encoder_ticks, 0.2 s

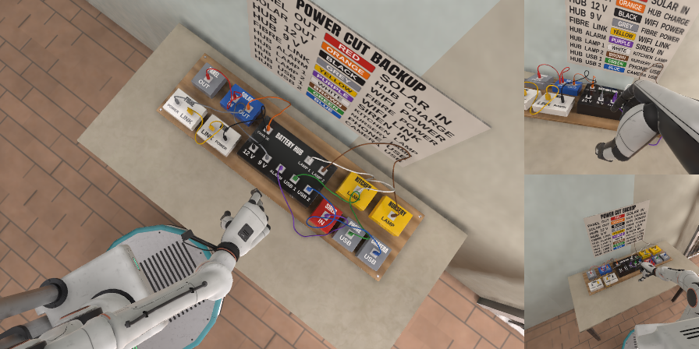R joints 7 5 134 -76 -34 95, 575 96 157, 9 40 -91, 98 14 16, 57, tips 21 12 177, 21 118 178, 9 62 105, -14 57 94, -30 55 85. Torso joints 487. Base. Camera 592 -3 1277, 7 13 -99, 86 -51 0
2129,2101,3575,1181,1663,3134,57,21,12,177,21,118,178,9,62,105,-14,57,94,-30,55,85,487,0,0,2048

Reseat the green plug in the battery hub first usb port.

2138,2117,3553,1181,1627,3050,43,21,21,177,21,106,178,9,62,106,-14,57,94,-30,56,84,487,0,0,2048
